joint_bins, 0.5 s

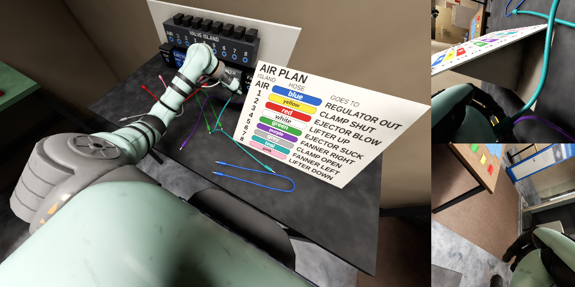R joints 135 74 -134 106 -109 137 -82, 356 -351 264, -30 17 -94, -50 -87 0, 12, tips 15 22 90, 14 57 92, 5 37 62. L joints 37 33 -3 92 101 -101 -55, 556 221 109, 53 -7 -84, 13 99 0, 2, tips 14 -28 90, 16 -47 91, 6 -38 53. Torso joints 275. Base. Head 30 56. Camera 101 35 535, 40 28 -87, 50 -87 -5

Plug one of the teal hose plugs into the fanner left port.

128 128 128 128 128 128 128 39 128 128 128 128 128 128 128 128 128 113 99 138 104 71 184 72 0 128 128 128 128 128 128 128 128 128 128 128 128 128 128 128
